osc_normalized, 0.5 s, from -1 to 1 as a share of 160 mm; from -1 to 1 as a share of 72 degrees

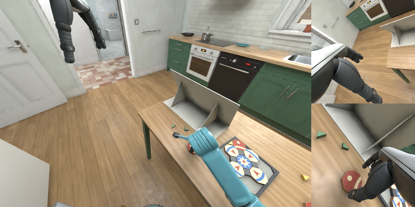R 437 -131 46, 0 0 -100, 88 -48 0, 45, tips 15 6 124, 15 88 126, 6 43 74. L 401 236 468, 0 0 -100, -100 0 0, 96, tips 15 12 123, 21 -106 124, 4 -106 125. Base. Camera 154 16 540, 73 14 -67, 19 -98 0

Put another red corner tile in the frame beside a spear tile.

[-0.006, 0.000, -0.125, 0.000, 0.000, 0.000, 0.06, 0.000, 0.000, 0.000, 0.000, 0.000, 0.000, 0.000, 0.000, 0.000, 0.000, 0.000, 0.000, 0.000, 0.000, 0.000, -1.00, 0.000, 0.000, 0.000, 0.000, 0.000, 0.000, 0.000, 0.000, 0.000, 0.000, 0.000, 0.000]
